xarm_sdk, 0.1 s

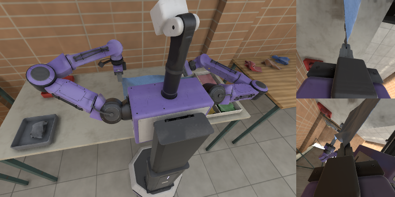R 342 -144 1086, 2 91 -41, -68 -29 -68, 6. L 356 192 1094, 0 0 -100, -100 3 0, 2. Base. Camera -306 190 1667, 63 -17 -76, -23 -97 3
right.set_servo_cartesian([341.5, -143.9, 1085.7, -121.1, 37.7, -21.6])
right.set_gripper_position(58)
left.set_servo_cartesian([356.4, 192.2, 1094.3, -179.9, 0.0, -91.8])
left.set_gripper_position(17)
base.move(0.0, 0.0, 0.0)

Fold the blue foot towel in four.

right.set_servo_cartesian([341.6, -144.3, 1085.8, -121.1, 37.7, -21.6])
right.set_gripper_position(65)
left.set_servo_cartesian([356.4, 191.9, 1094.4, -179.9, 0.0, -91.8])
left.set_gripper_position(0)
base.move(0.2, 0.0, 0.0)
